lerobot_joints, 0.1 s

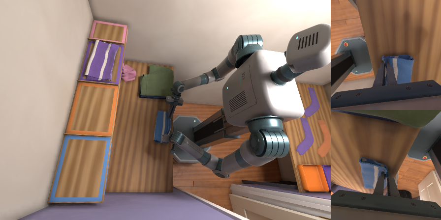R joints -14 17 -21 111 43 -70 107, 341 -56 24, 11 62 -78, -99 0 -14, 11. L joints -7 14 -26 116 15 -95 121, 358 131 23, 7 -14 -99, 100 0 7, 7. Torso joints 940. Base. Camera 577 339 1202, -16 -35 -92, -98 -1 17
{"right_j1.pos": -13.5, "right_j2.pos": 16.9, "right_j3.pos": -20.9, "right_j4.pos": 110.9, "right_j5.pos": 43.4, "right_j6.pos": -70.2, "right_j7.pos": 106.7, "right_grip.pos": 8, "left_j1.pos": -7.0, "left_j2.pos": 14.3, "left_j3.pos": -26.1, "left_j4.pos": 115.7, "left_j5.pos": 14.8, "left_j6.pos": -95.3, "left_j7.pos": 120.8, "left_grip.pos": 5, "t1.pos": 939.6, "forward.pos": 0.0, "left.pos": 0.0, "turn_left.pos": 0.0}

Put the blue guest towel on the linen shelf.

{"right_j1.pos": -13.4, "right_j2.pos": 16.9, "right_j3.pos": -20.9, "right_j4.pos": 111.2, "right_j5.pos": 43.0, "right_j6.pos": -70.5, "right_j7.pos": 106.9, "right_grip.pos": 4, "left_j1.pos": -7.2, "left_j2.pos": 14.4, "left_j3.pos": -26.2, "left_j4.pos": 116.2, "left_j5.pos": 14.3, "left_j6.pos": -95.0, "left_j7.pos": 120.9, "left_grip.pos": 3, "t1.pos": 939.2, "forward.pos": 0.2, "left.pos": 0.1, "turn_left.pos": 0.0}
